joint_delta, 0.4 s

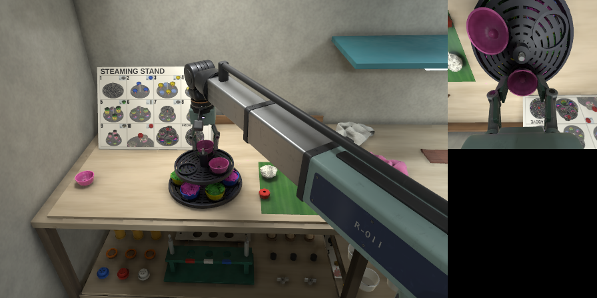R joints 37 92 161 163 0 -92 31, 676 -472 924, 0 0 -100, 93 38 0, 52. Torso joints 630. Base. Camera 272 268 1456, 35 -76 -55, -91 -40 -3

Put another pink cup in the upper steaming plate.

R500492500500500508500497 B500500500
